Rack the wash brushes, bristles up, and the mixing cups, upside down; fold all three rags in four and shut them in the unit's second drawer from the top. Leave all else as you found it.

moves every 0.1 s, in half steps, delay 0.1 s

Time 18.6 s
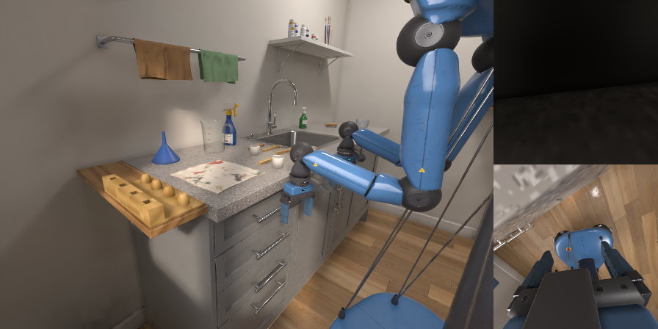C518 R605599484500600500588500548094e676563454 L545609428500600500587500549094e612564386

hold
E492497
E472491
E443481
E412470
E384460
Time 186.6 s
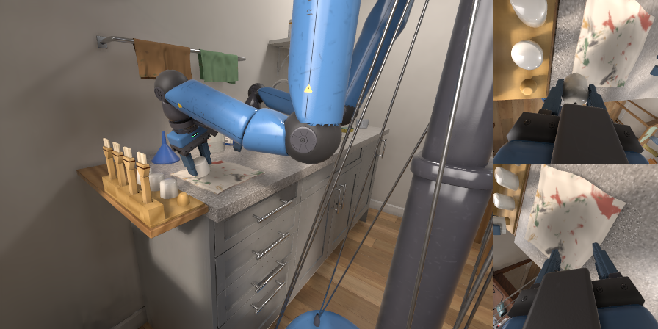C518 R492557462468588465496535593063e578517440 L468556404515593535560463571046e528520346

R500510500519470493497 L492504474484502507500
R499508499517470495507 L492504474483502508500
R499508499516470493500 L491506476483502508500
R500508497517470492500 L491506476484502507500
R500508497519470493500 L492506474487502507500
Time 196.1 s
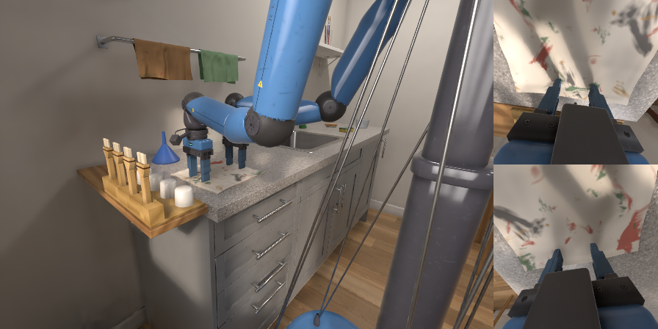C518 R491573462500600500426500567055e567514437 L462572427500600499574500433055e513518365

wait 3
R501502499 L500502500
R501504499 L500504500
R500506500 L501504499
R500506500 L500506500
R500506500 L500506500
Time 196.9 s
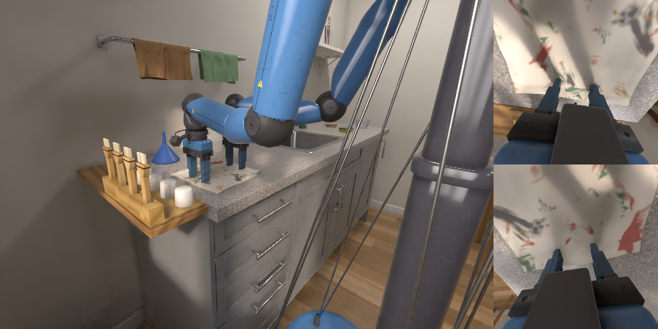C518 R491574461501600500426500567055e567514437 L462573427500600499574500433055e513518365

R500506500500500500492 L500504500500500500493
L500504500
L500506500500500500492
hold
R500506500
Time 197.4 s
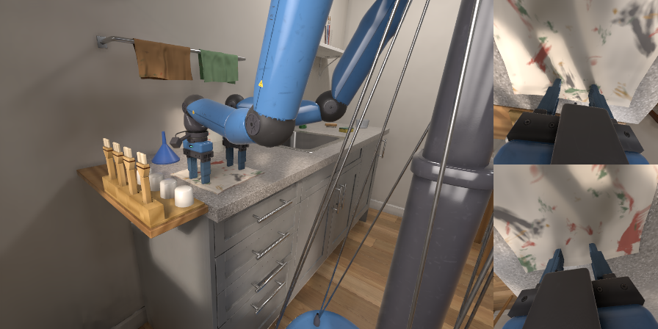C518 R491574461500600500426500567047e567514437 L462574427500600499574500433055e513518365

L500506500
R500506500500500500494 L500506500500500500494
hold
R500506500500500500492 L500506500499500499492
hold
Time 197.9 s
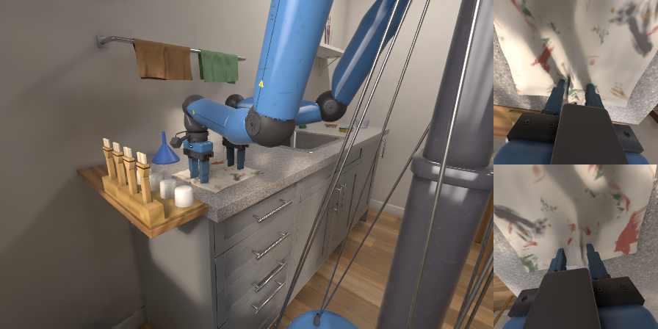C518 R491574461500600500426500567035e567514437 L463574427500600500574500433035e512518365

hold
hold
R500506500499500499494 L500506500501500499494
hold
R500506500500500500492 L500506500500500500492
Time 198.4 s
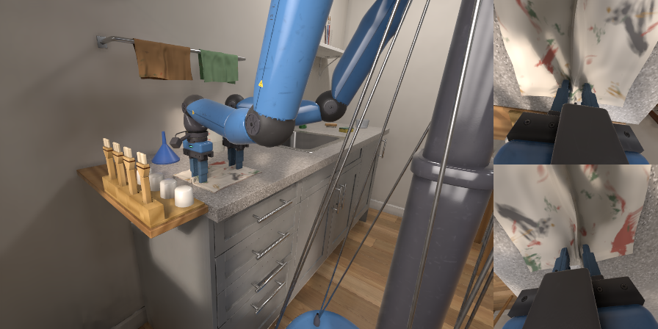C518 R491574461500600500426501567028e567514437 L462574427500600500574500433028e512518365

hold
hold
hold
R500506500500500500493 L500506500499500499493
hold
R500506500499500499495 L500506500500500500495
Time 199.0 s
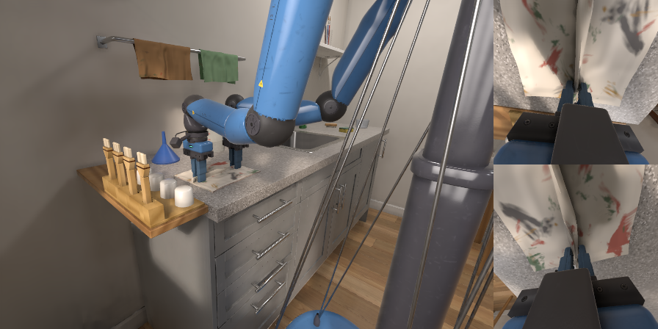C518 R491574461500600500426500567014e567514437 L462574427500600499574499433014e512518365

hold
R501506501500500500500 L501506499500500500495
hold
hold
hold
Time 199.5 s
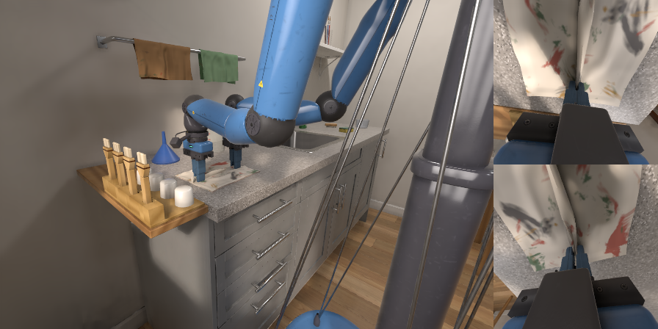C518 R491574461500600500426500567009e567514437 L462574427500600500574500433005e513518365

hold
hold
hold
hold
hold
hold
hold
hold
hold
hold
L501508499
hold
R500508500 L501506499
hold
R501506501
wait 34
R500504500
R500500500 L500502497
R501492501 L500494497
R500480500 L500482500
R500470500501500501495 L500470503501500501500
